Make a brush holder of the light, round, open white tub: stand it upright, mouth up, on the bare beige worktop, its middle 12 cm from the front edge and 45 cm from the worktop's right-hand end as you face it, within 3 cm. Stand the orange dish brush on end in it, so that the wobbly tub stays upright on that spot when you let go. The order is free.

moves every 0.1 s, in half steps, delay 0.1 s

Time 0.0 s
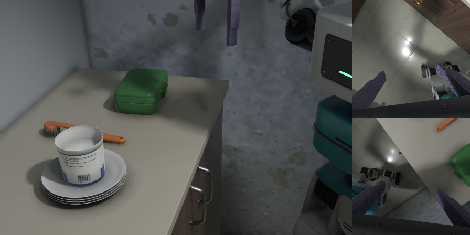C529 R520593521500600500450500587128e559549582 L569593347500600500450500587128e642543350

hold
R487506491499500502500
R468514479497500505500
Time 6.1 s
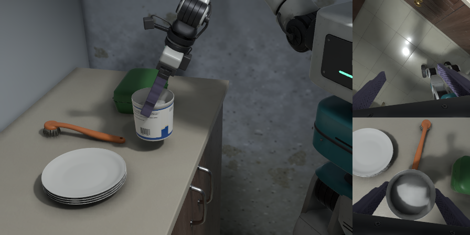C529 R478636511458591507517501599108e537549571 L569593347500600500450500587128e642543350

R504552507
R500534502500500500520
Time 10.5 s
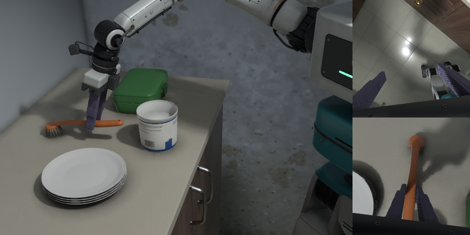C529 R435651518473596497530511595025e515562555 L569593347500600500450500587128e642543350

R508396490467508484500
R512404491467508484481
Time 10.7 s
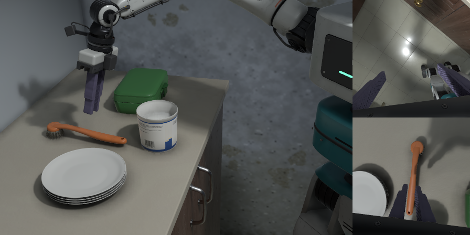C529 R436639517478597485535522591015e517562559 L569593347500600500450500587128e642543350

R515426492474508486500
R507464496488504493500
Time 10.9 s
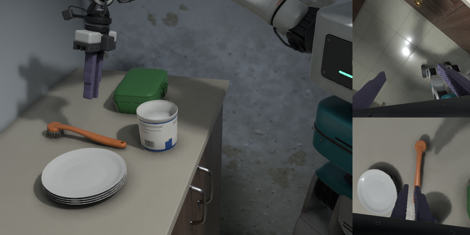C529 R438629517483595474539530587015e519561560 L569593347500600500450500587128e642543350

hold
hold
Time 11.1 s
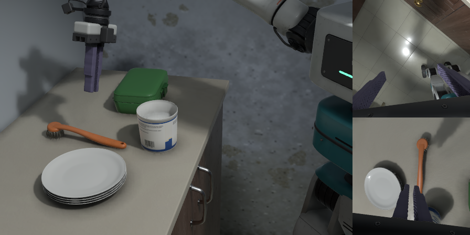C529 R438626516485595471540532586000e519561561 L569593347500600500450500587128e642543350

R500518498506498500540
R501540498515498502540
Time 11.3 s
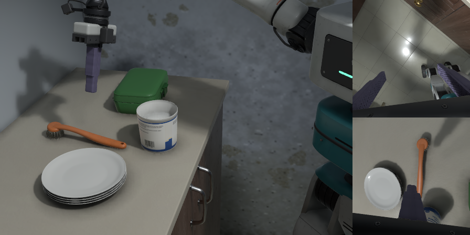C529 R438627516485595472540532586000e519561561 L569593347500600500450500587128e642544350

R501562496526496504540
R499578494532494504540
